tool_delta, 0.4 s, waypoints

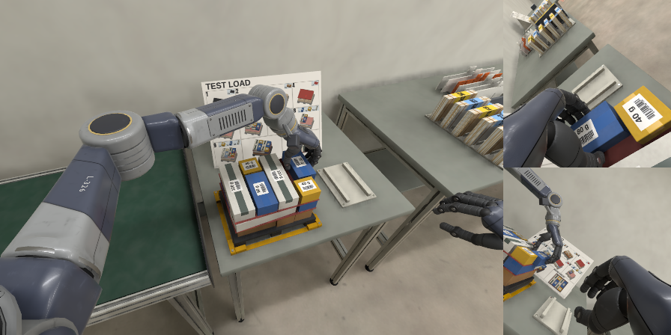R 405 435 263, -37 70 61, -36 -71 60, 21, tips 15 28 124, 21 65 126, 4 64 125, -13 65 122, -27 67 110. L 138 489 475, -4 100 -1, -96 -4 -27, 57, tips 15 -11 124, 21 -83 126, 4 -83 125, -13 -83 122, -27 -86 109. Base. Camera 640, 0 73 69, 100 0 0

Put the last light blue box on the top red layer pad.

R500500500500500500500t500500500i500500500m500500500r500500500l500500500 L501499495476500499501t500501500i500501500m500501500r500500500l500501500 B500500500
